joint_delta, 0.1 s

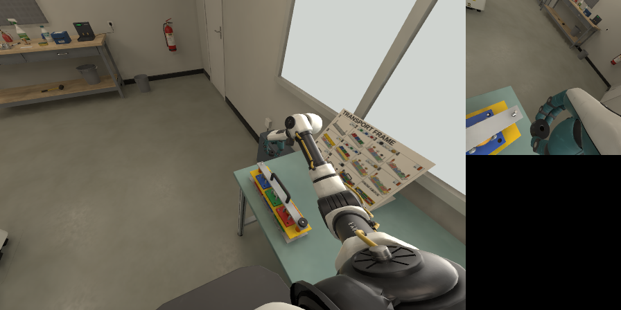R joints 28 36 81 55 -80 -34, 538 -421 990, 0 0 -100, 86 50 0, 23, tips 16 28 124, 24 66 125, 6 67 125, -10 44 55, -22 41 51. Torso joints 453. Base. Head -22 45. Camera 67 -36 1558, 65 -26 -71, -37 -93 0

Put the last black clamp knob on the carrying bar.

R543483453544435363486t501511497i498493498m500494498r500500500l500500500 B500500500
